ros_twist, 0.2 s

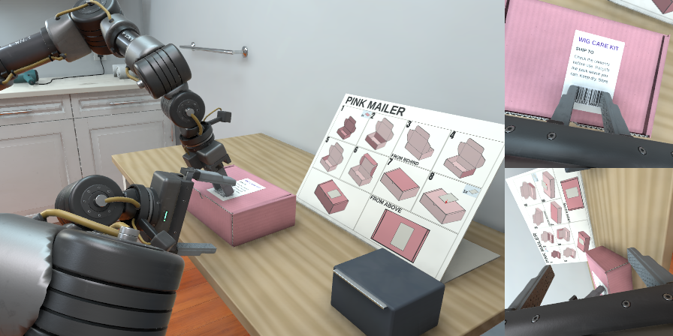R 560 -147 129, 91 24 -34, -33 -8 -94, 110. L 630 65 88, 40 10 -91, 25 -97 0, 36. Base. Camera 409 -725 425, 33 88 -34, 94 -35 0

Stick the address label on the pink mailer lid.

right_twist: {linear: {x: 0.000, y: 0.000, z: 0.000}, angular: {x: 0.00, y: 0.00, z: 0.00}}
right_gripper: {position: 0.110}
left_twist: {linear: {x: -0.011, y: 0.007, z: 0.103}, angular: {x: 0.01, y: -0.01, z: 0.00}}
left_gripper: {position: 0.060}
cmd_vel: {linear: {x: 0.000, y: 0.000}, angular: {z: 0.00}}
